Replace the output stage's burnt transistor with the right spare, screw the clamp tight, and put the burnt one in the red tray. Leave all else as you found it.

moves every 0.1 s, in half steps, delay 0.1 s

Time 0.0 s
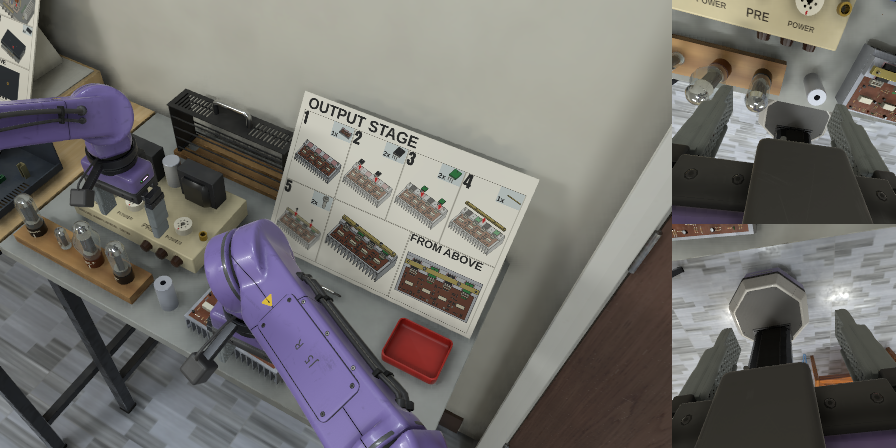C549 R484670335500600500590500457094e523610262 L424684408500600501590501457094e378598346

hold
R500494500 L500494500
R500482500e500482500 L500482500e500482500
R500464500e500464500 L500462500e500464500
R499446499e500448500 L500444500e499448499
R499436499e499442499 L499434499e499442499
R499436499e499442499 L500436500e499442499
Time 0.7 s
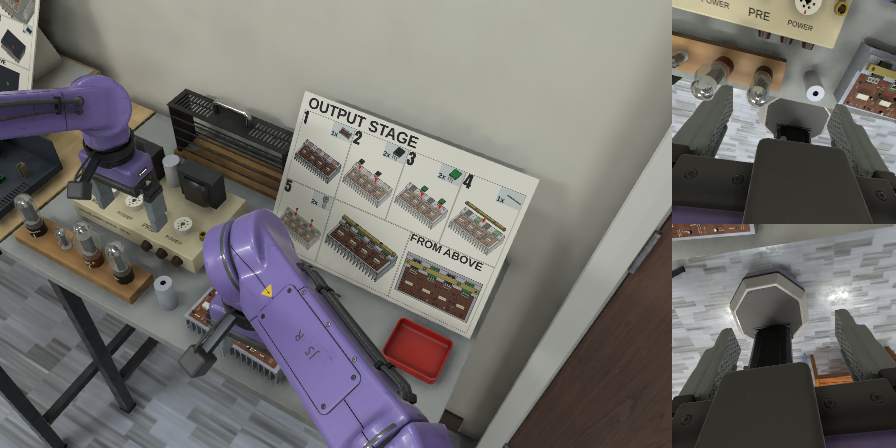C549 R484665335500600500590500457094e523606262 L424680408500600501590501457094e378593346

R500438500e499442499 L500440500e499442499
R500442500e500442500 L500444500e500444500
R500446500e500444500 L500448500e501444501
R500460500e503450503 L500460500e503450503
R500476500
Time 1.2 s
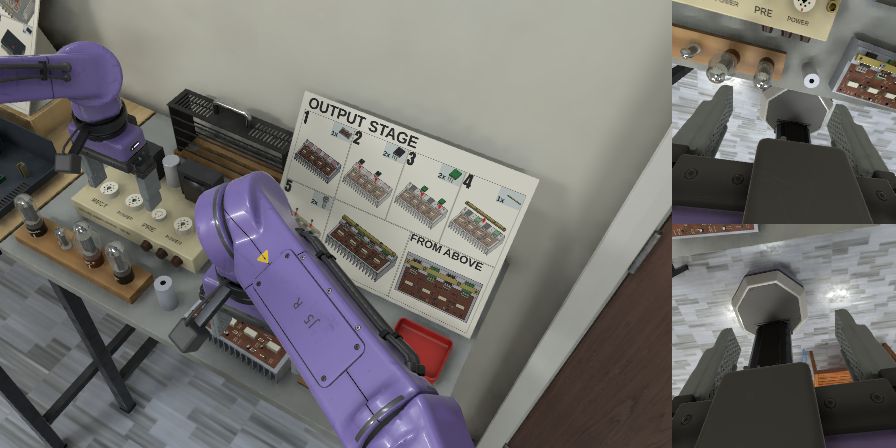C549 R484653335500600500590500457094e523594262 L424667408500600501590501457094e378582345

hold
L500498500
hold
hold
hold
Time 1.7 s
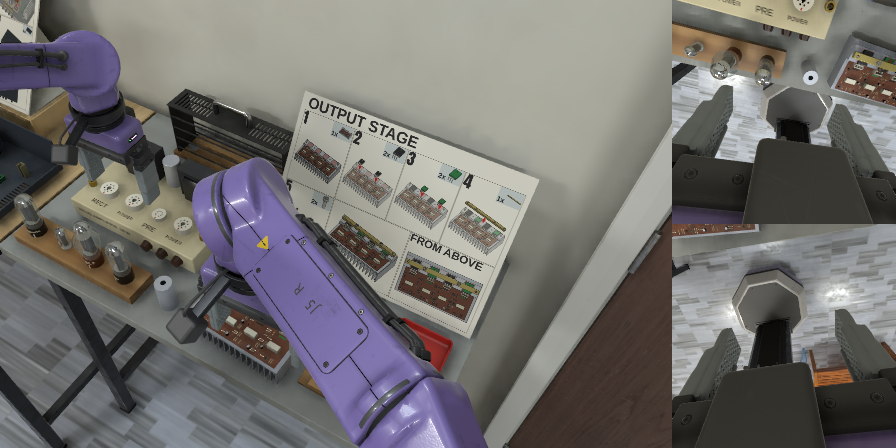C549 R484650335500600500590500457094e523590262 L424665408500600501590501457094e378578346

B502500499
L500498500 B511500494
B526500486
B541499478
R507506510 B552499473
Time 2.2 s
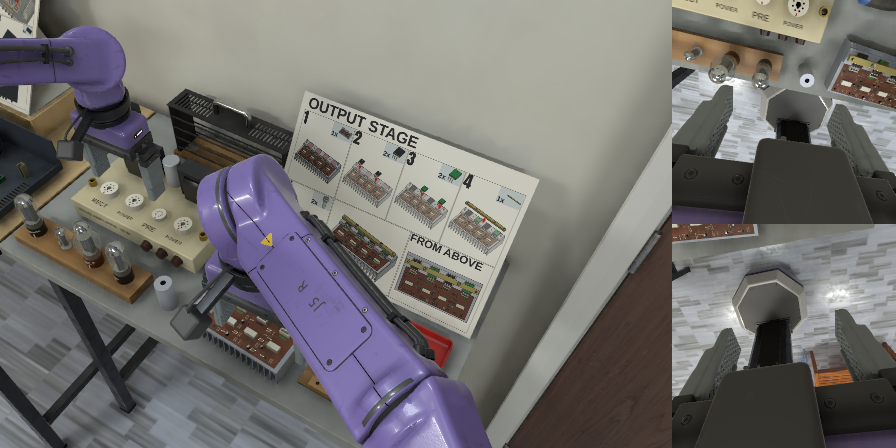C549 R486649337500600500590500455094e525590264 L427663411500600502589501455094e381578350

L509506508 B557498470
B557498471
B551499473
B539499481
B524500487
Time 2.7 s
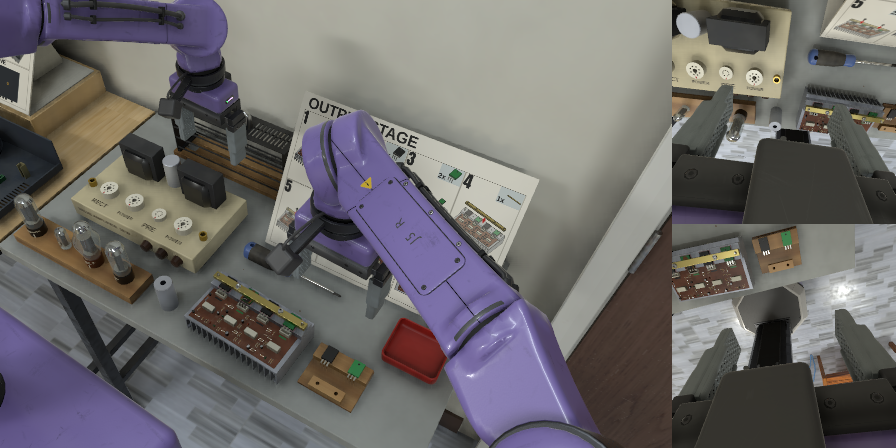C549 R508650354499600500585500447094e538590276 L457665433500600501584501446094e403578376

L493496496
hold
hold
L497498497
hold
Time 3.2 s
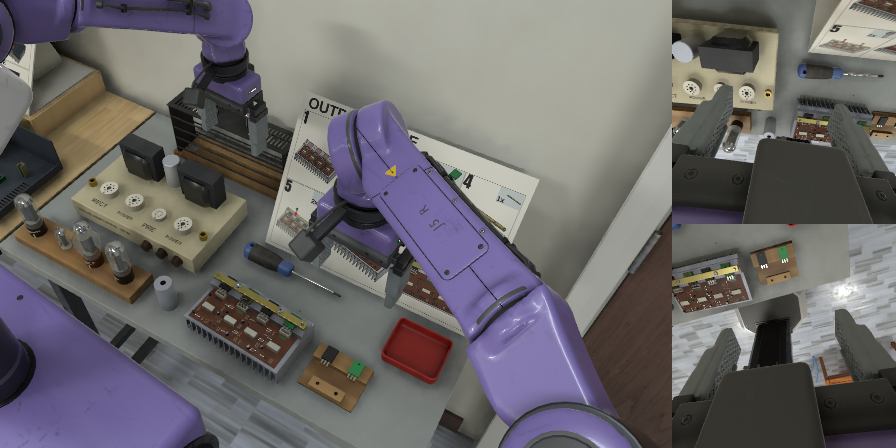C549 R512650356500600500583500445094e540590279 L462664437500600501583501445094e408578382

hold
R501500501
hold
hold
hold
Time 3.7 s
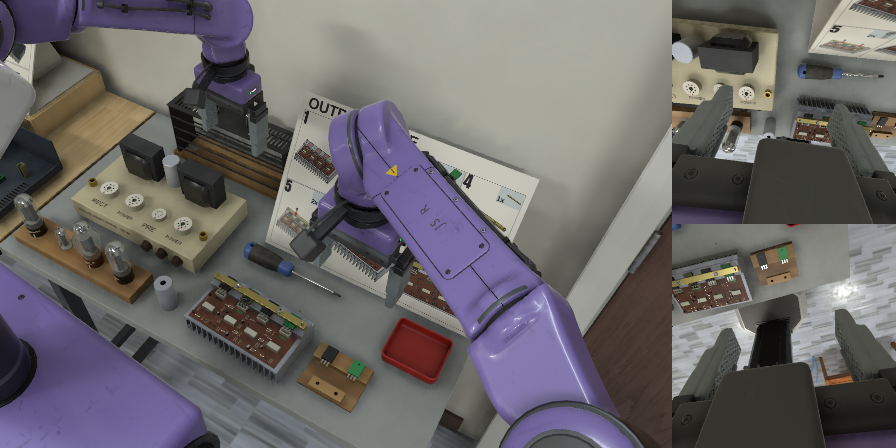C549 R512650356500600500583500445094e540590279 L463664437500600501583501445094e408578382

hold
hold
R500500503501500499500
R505502510506502497500
R511504518511504494500
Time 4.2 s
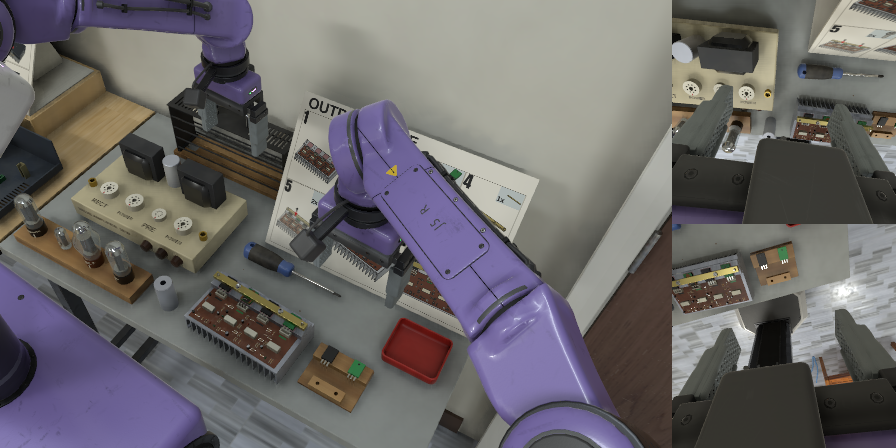C549 R512650357500600500583500445094e540590279 L463664437500600501583501445094e408578382

R518506530519506491500e495496493
R524504541525508488500e493492490
R530502553533510485500e491488489
R532496562540510483500e491490489
R535490574549510482500e492490488
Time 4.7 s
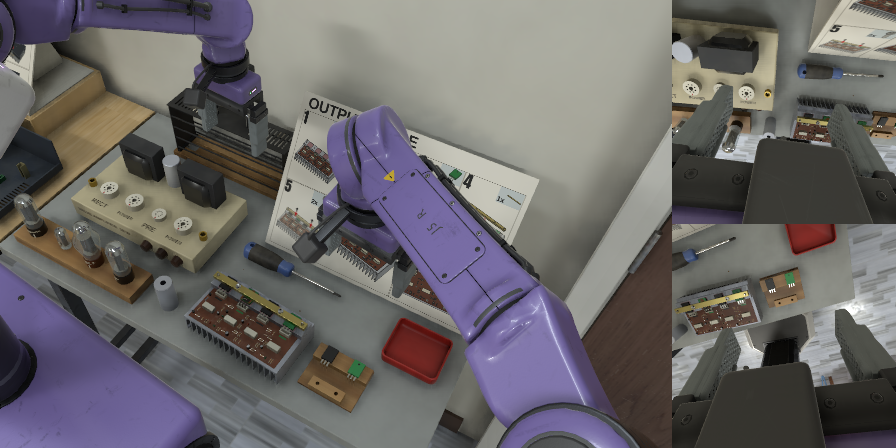C549 R516651363506599512581502441094e540589278 L463664437500600501583501445094e408578382

R534480584556508484500e491490486
R532468592562506486500e491490486
R524458595566502487500e489490485
R510446596570496492500e489490482
R494438592573490497500e488490481
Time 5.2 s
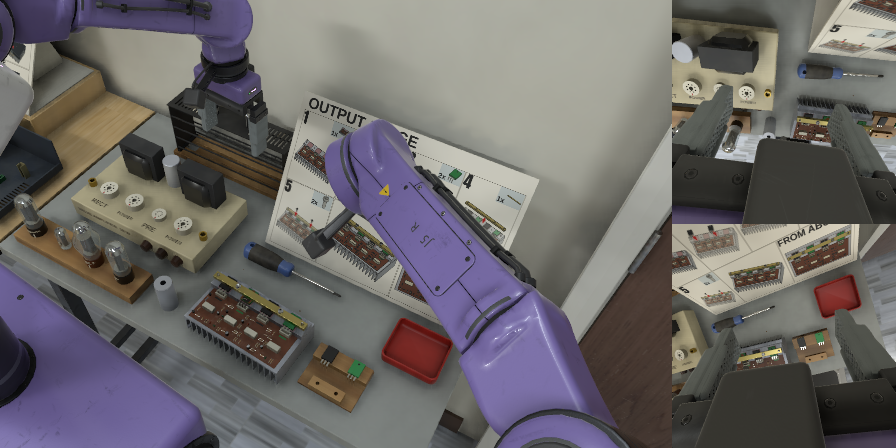C549 R523647380518587547578516440094e538587276 L463664437500600501583501445094e408578382

R476430584572482504500e489490479
R456426571570472510500e488490478
R436422558566460512500e489490479
R415420544561448510500e489492482
R396420530554436506500e494496486
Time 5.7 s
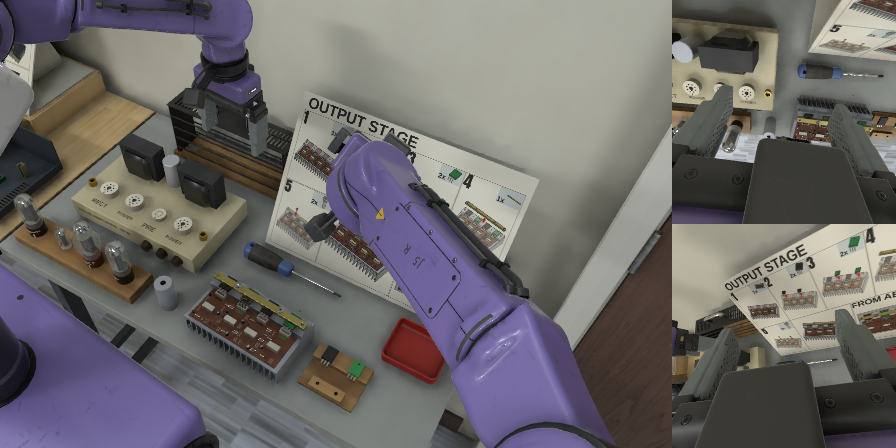C549 R518634398508555583584542464094e535585272 L463664437500600501583501445094e408578382

R383426512547424500500
R375442488536412490500e504504498
R378470464523406481500e507506501
R389508438507404471500e507506504
R410548417489408462500e507508507
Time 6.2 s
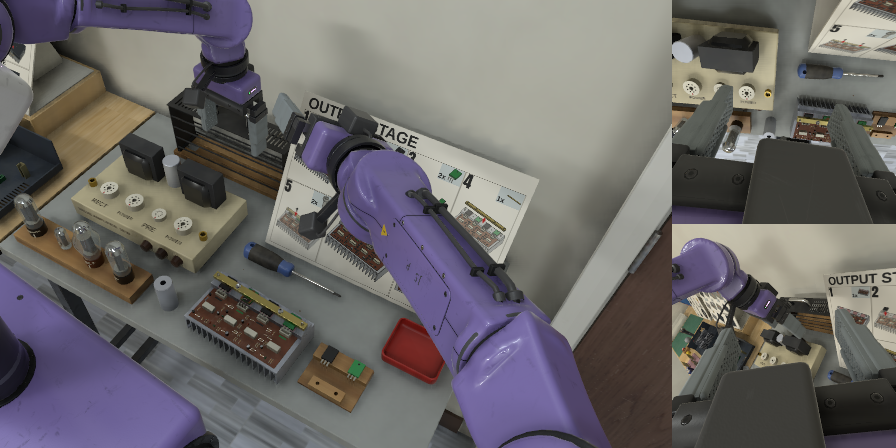C549 R495620401463528589587543523094e534584271 L463664437500600501583501445094e408578382

R442578403474416454500e507506507
R477602395464426445500e507506507
R517616393456438438500e506504508
R552618396452448434500e505504507
R582612402450460430500e503502508
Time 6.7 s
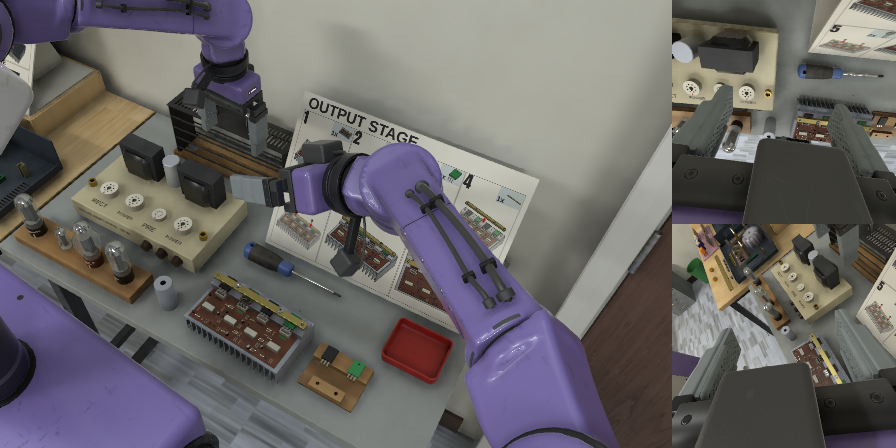C549 R484634382434555552572526564094e536585272 L463664437500600501583501445094e408578382

R605600412452472428500e503502508
R620584423455482428500e502500507
R628564433459488429500e502500507
R625546444465494435500e500500508
R616530454471496440500e500500506
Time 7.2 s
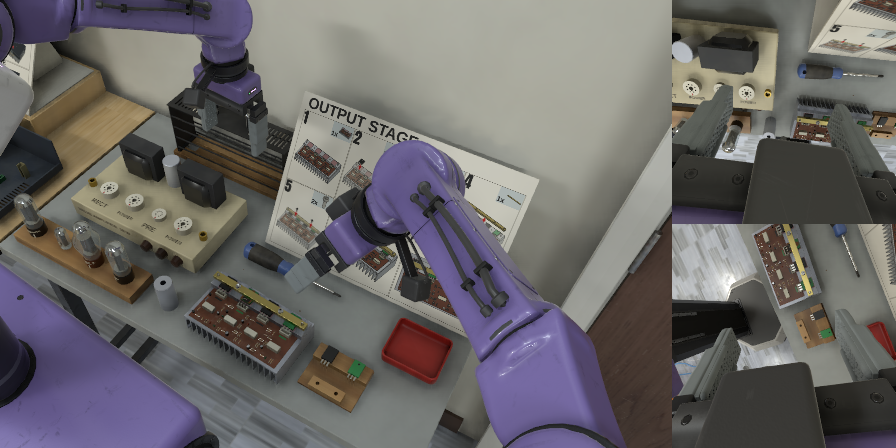C549 R503654365462591517568515572094e537586273 L463664437500600501583501445094e408578382

R602518463477500449500e500498506
R584508471483502457500e499498504
R564502480487502467500e499498504
R541500488492500479500
R521500495495500487500
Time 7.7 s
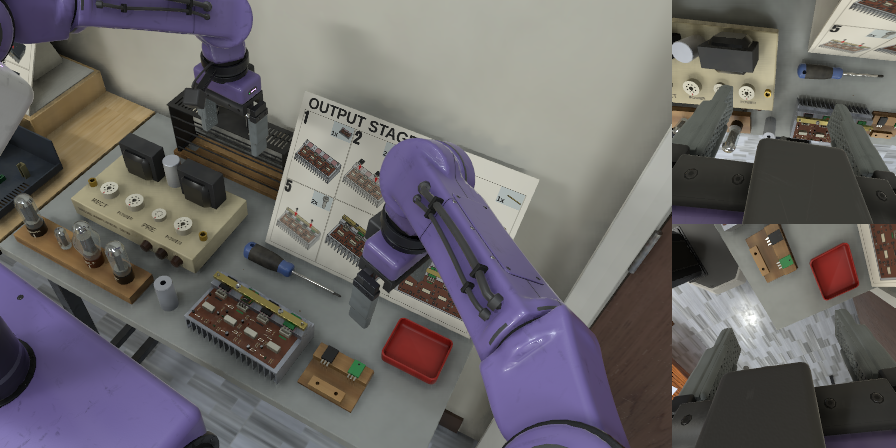C549 R524658357495600502571503571094e537587273 L463664437500600501583501445094e408578382

hold
hold
hold
L480488495500534500464
L460478490500566500500
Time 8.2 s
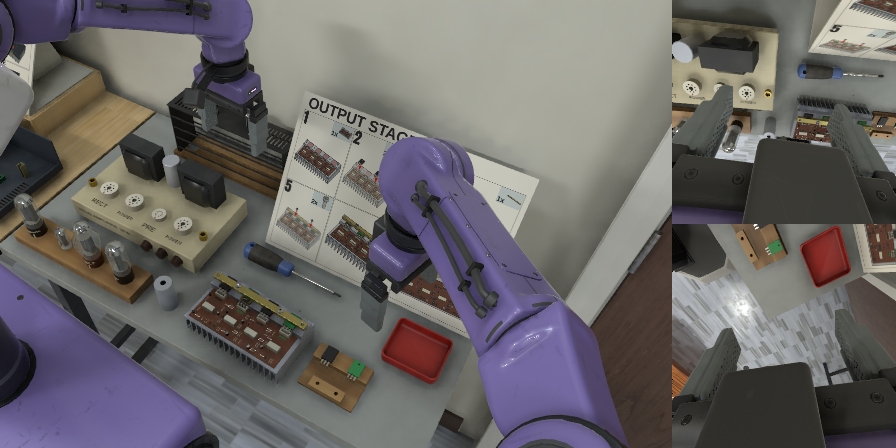C549 R526658356500600500571500571094e537586274 L463664437500600501583501445094e408578382

L443468485500594500500
R493502505500500500460 L434466483500604500500
R474524531500494500460 L434466483499608501500
R453548563500490500466 L436466484499608501500
R434570589500486500500 L437466486499608501500
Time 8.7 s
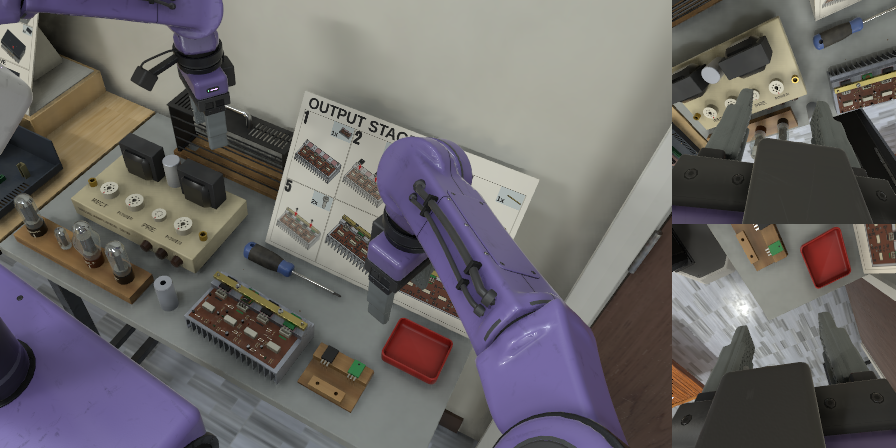C549 R525658357500600499570500571054e537586275 L453659435501600501540501408058e394574383

R423578601500484500500e484506629 L439468487500608500500
R419580602501484501500 L436466487500606500500
R419580602503484500500 L436464484500606500500
R421580601504484501500 L437462483499606501500e402526518
R422580602503482500500 L439464484499608501500
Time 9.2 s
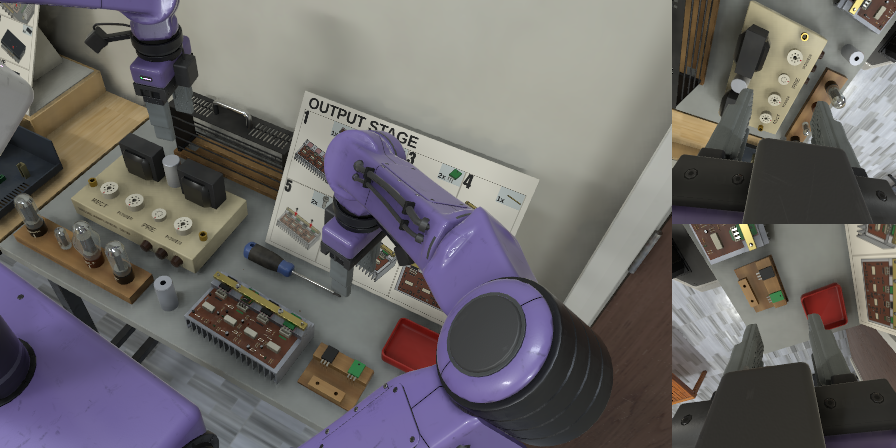C549 R511673376501600498563501578046e533587300 L440652432501600501467501406058e374574385

R422580605501482501500 L437466486499608501500e398552531
R422580605501484501500 L437468486499608501500e393578545
R425576602501486501500 L437466486499608501500e396604557
R426574598504488501500 L439468487500602500500e410612556
R430570591503488500500 L454476493500572500500e441584538
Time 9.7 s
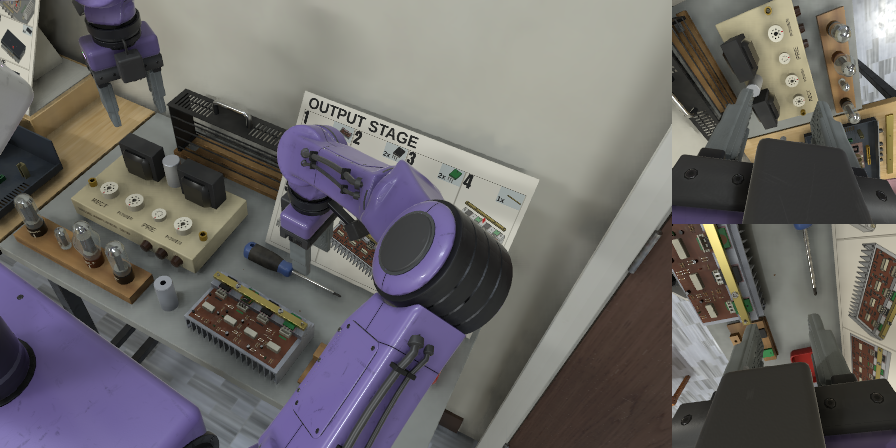C549 R496689396500600498553501584046e523596325 L429645429501600499411500454058e353586392

R434566586503490500500 L473486497500540500500e470548521
R435564582503492500500
R441560576504494501500
R457544553
R476526529
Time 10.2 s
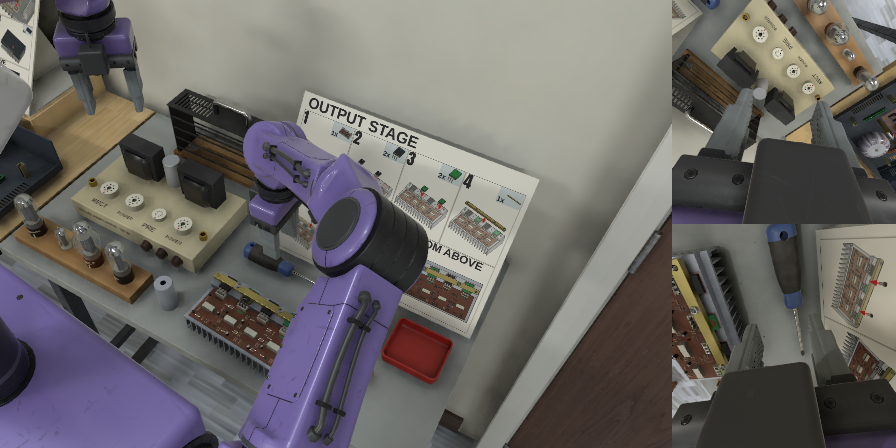C549 R483702413500600498548501588046e510612342 L423642428501600499401501485058e345597396

R492508512
hold
hold
hold
hold
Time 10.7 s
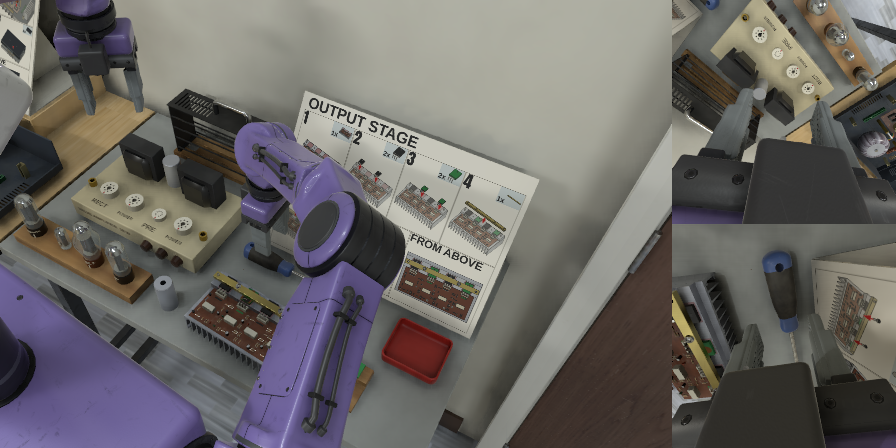C549 R479705417500600500547500588046e507615344 L423642428501600499401501485058e345597396

R501532501 L500500500500534500500e499522516
R501564501 L501500499500566500500e498532523
R503594500 L503500500500592500500e498538526
R501598501 L503502500500602500500
R500578500 L503502500500604500500
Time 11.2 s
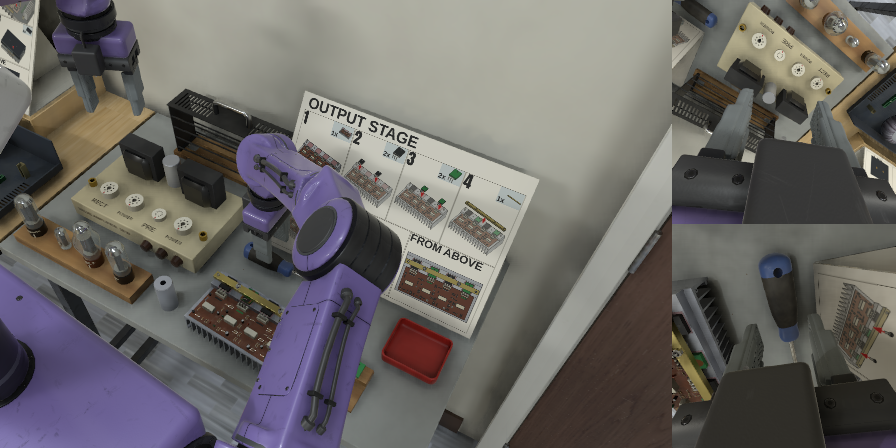C549 R480713417500600500547500588046e506620346 L423642428500600499401501512058e345601399

R499552499 L501500499500600500500
R499526499 L501500499500572500500
R499512499500500500460 L501500499500542500500
R500504500500500500460
R500500500500500500460
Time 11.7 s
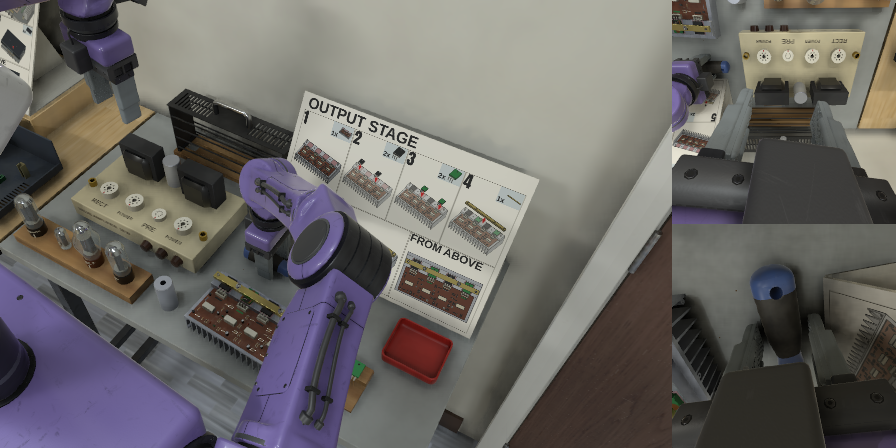C549 R480724417500600500547500588044e505627347 L424642427500600499424500565058e346604402

R501500499500500500490
R501500499500500500490
R501500499500500500490
hold
R500500500
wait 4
R500466500e510482495
R499432499501500501500e518460487
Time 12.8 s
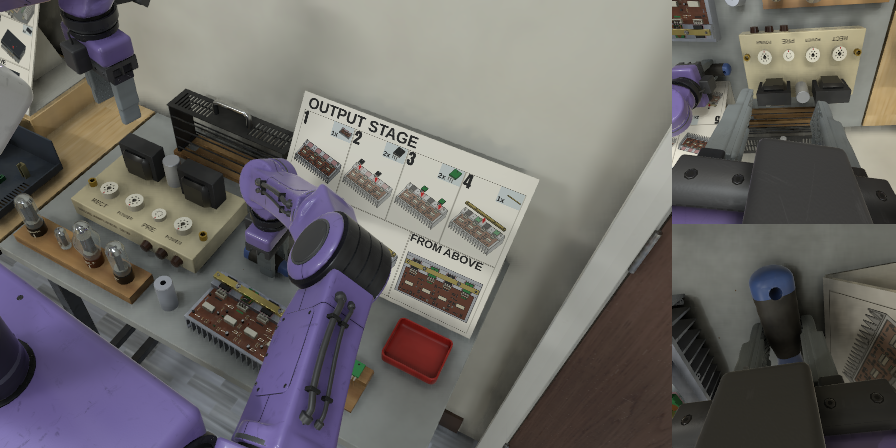C549 R480724417500600500547500588033e505627347 L424642427500600499426500567058e346605402

R494396495507502510500
R488380486515504522500
R481366477527506539500
R475356471535506551500
R470356467541508559500e624442392
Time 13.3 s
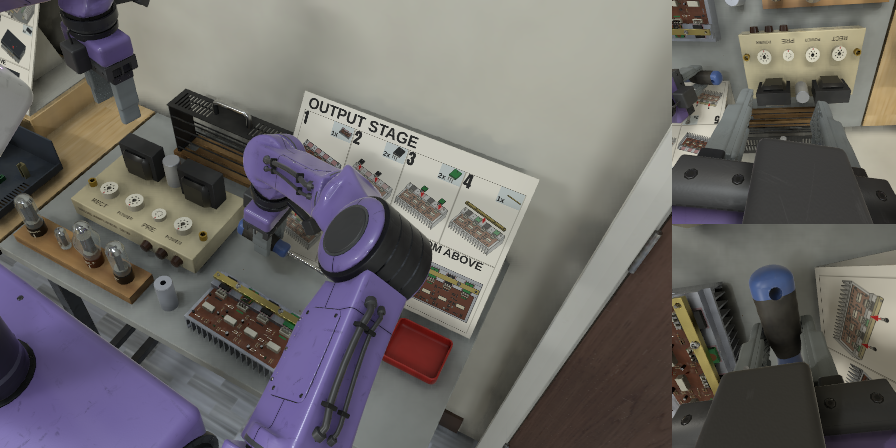C549 R478703416488599510549497587033e513614341 L424642428500600499426501567058e346605402

R467362465542508563500 L505498494
R469384463544508562500 L533500473
R470406464542508561500 L564500448
R473426467542508561500 L591500428
R476438467541508559500 L603500418
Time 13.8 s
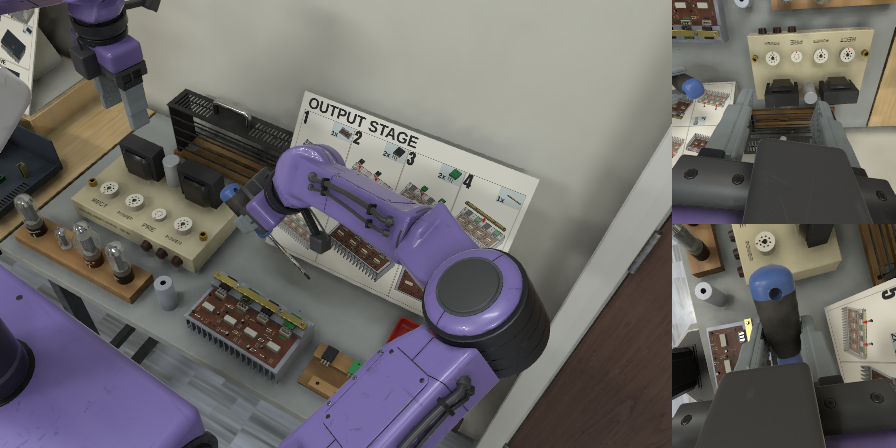C549 R471679409452579538556494583033e536607320 L430642423499600499426500567058e348603402

R477448466541508559500 L606500415e581454507
R477456466541510559500 L607500414e588456505
R479460464539510558500 L606500415
R482462464539510558500 L606502415
R484464464539508555500 L606502418
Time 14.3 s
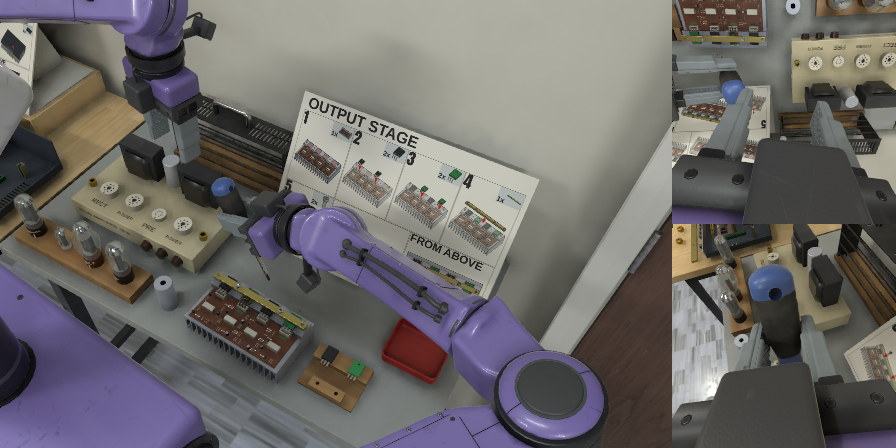C549 R465669403430541558562496578033e551623304 L451642407499600499426500567058e365593403

R489466465539508552500 L602502420
R496476475530508538500 L577500440
hold
R501494496509504511500
L501500499
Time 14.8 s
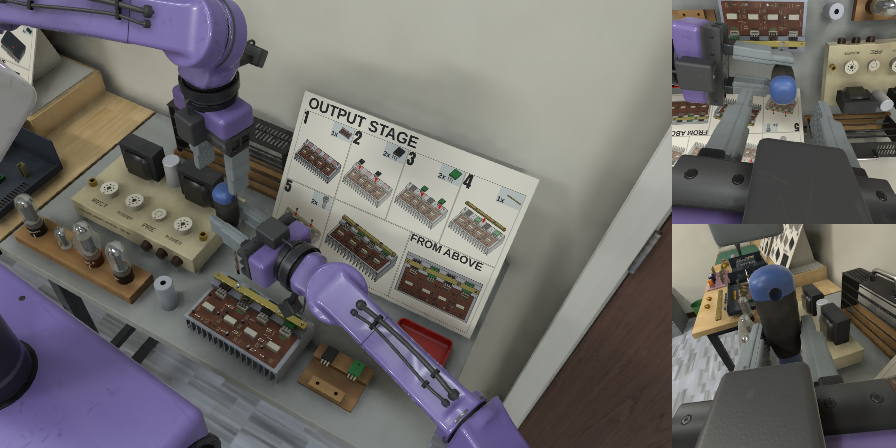C549 R464663397426508567567499574033e553654291 L467642394499600499426500567058e382586400

hold
hold
hold
hold
L500526500500500500492
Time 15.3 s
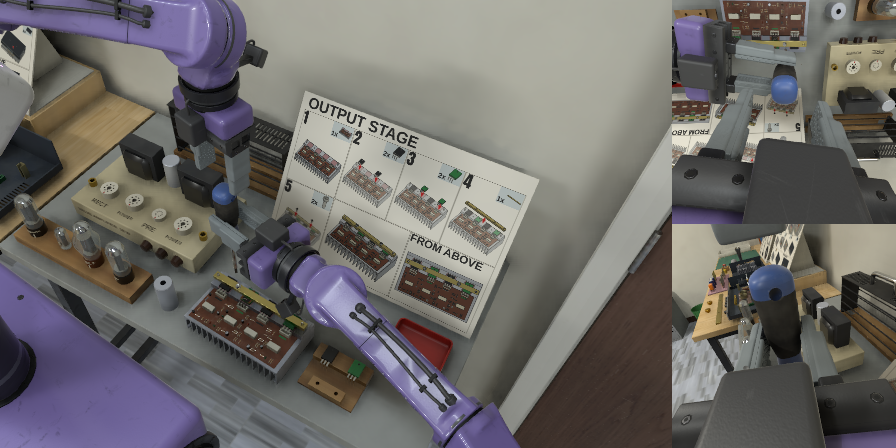C549 R464663397426507567567499574033e553657290 L467642394499600499426500567058e382586400

L499556501
L499580499e502532527
R500500500 L499584499
L499568499
L499548499
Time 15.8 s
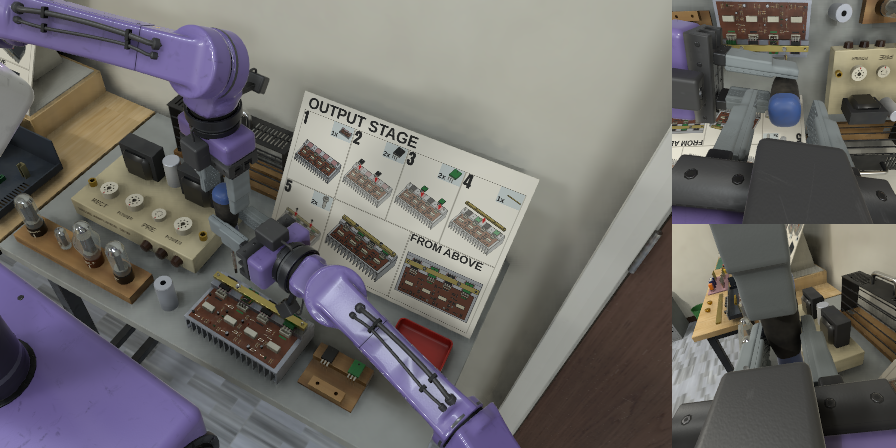C549 R464663397426507567567499574033e553657290 L467654394499600499426500567050e383590403

hold
L500512500500500500460
L500502500500500500460
L500500500500500500467
hold
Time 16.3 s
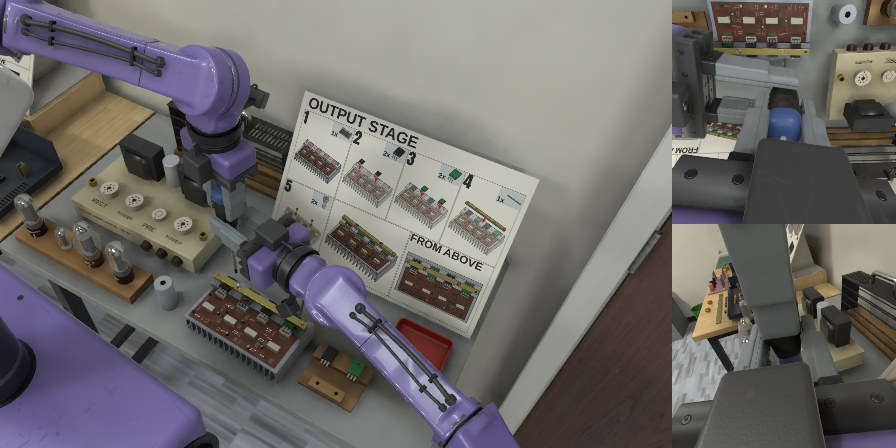C549 R464663397426507567567499574033e553657290 L467659394499600499426500567029e384592405

hold
hold
R500500500500500500517
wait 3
R512498487
R538496465
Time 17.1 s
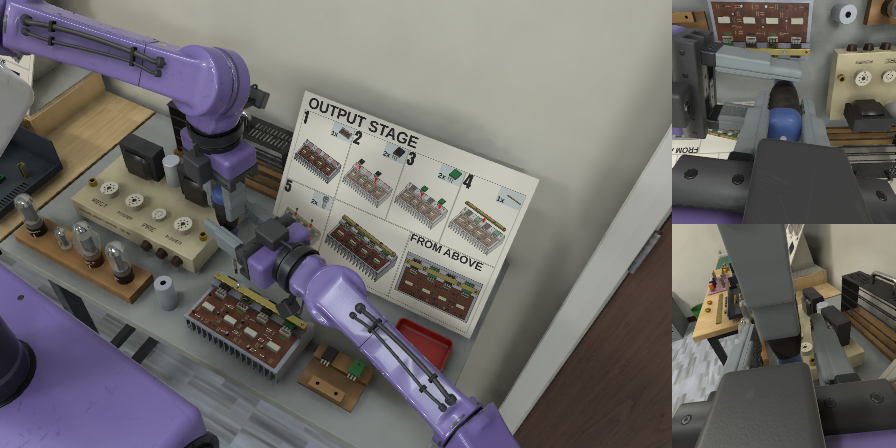C549 R464663397426507567567499574050e553657290 L467659394499600499426500567029e384592405

R563496444499500499500
R578498433496500496500
R582504432491498489480 L500500500499514499500
R584512436484496479500 L502504504497540500500
R583522443475494466500 L500508506497564500500
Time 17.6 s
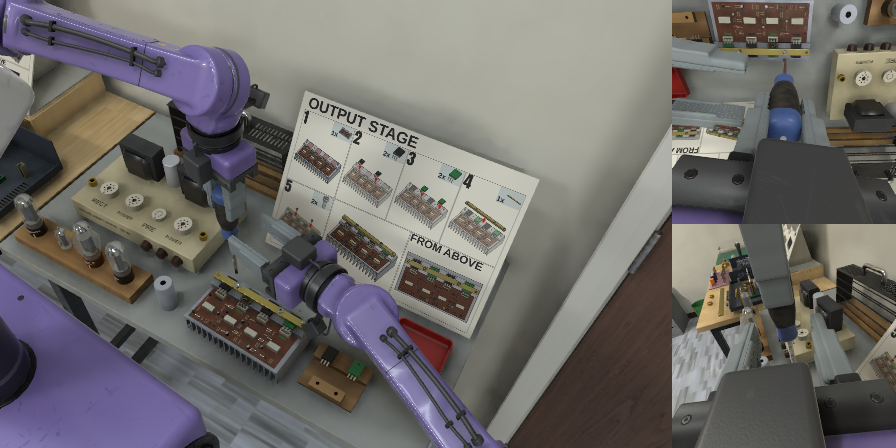C549 R475663388426510567567499574050e554656274 L467659394499600499427500568029e384592405

R582532450466494455500 L500510506497580500500
R586540454458494445500 L500510503497586500500
R589544454452494440500 L500508500500588500500
R594546454449494434500 L500508500500588500500e505540524
R599546452448494433500 L501508499500588500500e507542522
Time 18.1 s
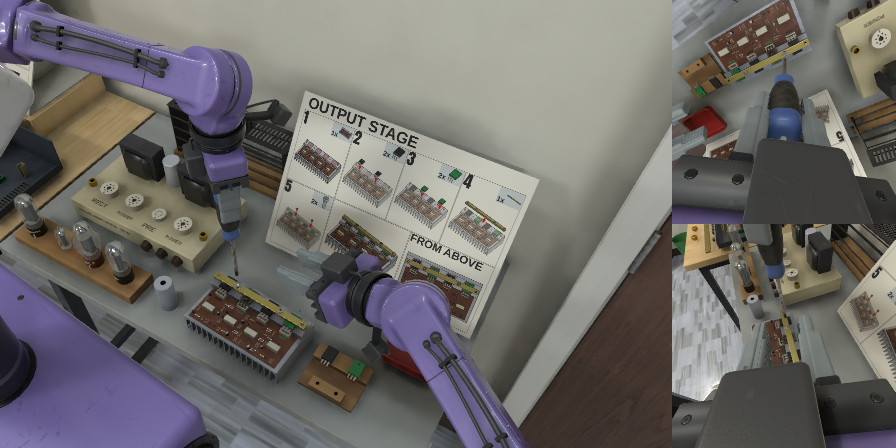C549 R491669377432544558563497578030e555642264 L467660394498600497469502595029e384598409

R600544451448494433500 L500510500500586500500
R601542452448494433500 L500510500500586500500
R600540451448494433500 L501510499500586500500
R600536451449492431500 L500510497499588499500
R600536451449492431500e505476554 L500510497499588501500
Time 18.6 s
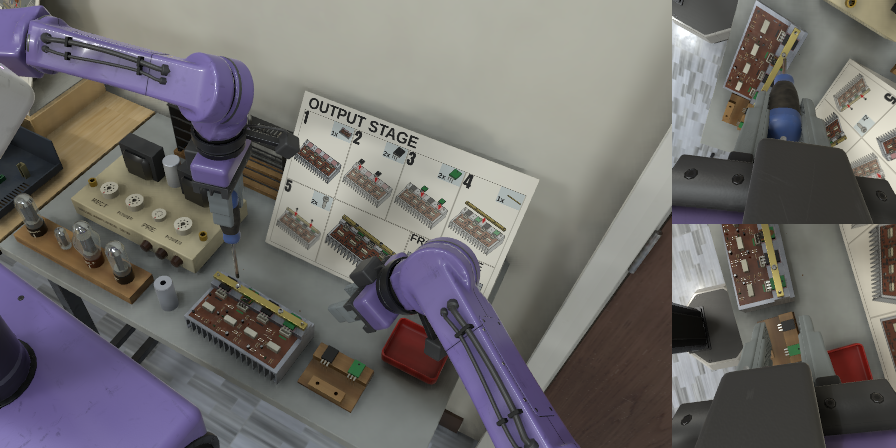C549 R511679367459586532558497582030e556635267 L467662394497600499529502596029e385606413

R600534451449492431500 L500508497500588500500e509552519
R583526460457494444500 L501506499500572500500e512554519
R556514475472496463500 L501504499500546500500e508544515
Le505522507
hold
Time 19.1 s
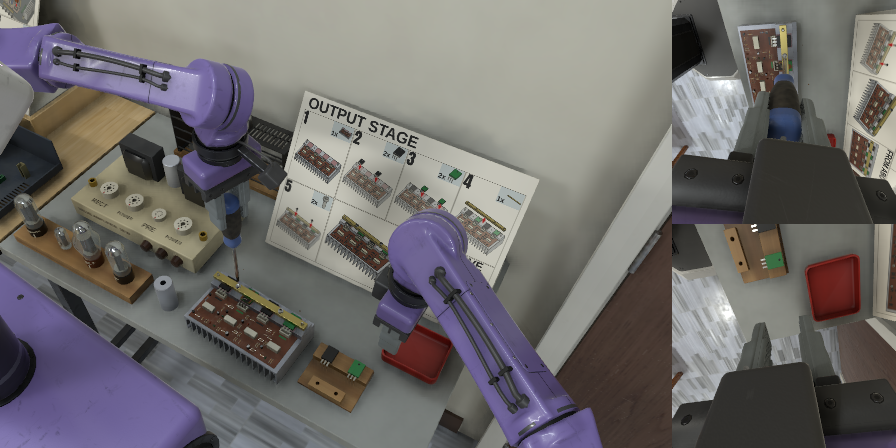C549 R529685358497600502553500585030e557631276 L467664393497600500574502567029e387615417

hold
hold
L499508499500520500500e503532508
L497516497500538497500e509574514
L497522497500538497500e511584515
